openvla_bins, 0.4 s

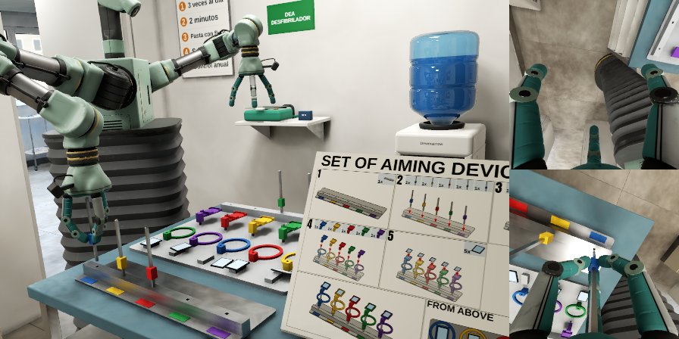R -335 136 930, 6 98 16, -69 -7 72, 12, tips 0 -14 146, 13 8 146, -11 6 145. L -6 -228 1520, 6 98 21, 6 21 -98, 142, tips 0 82 147, 71 -41 147, -71 -41 147. Base. Camera 407, -6 -98 -21

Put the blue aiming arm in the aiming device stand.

129 134 129 129 128 129 0 128 128 128 128 128 128 128 128 128 128 128 128 128 128 128 255 128 128 128 128 128 128 128 128 128 128 128 128
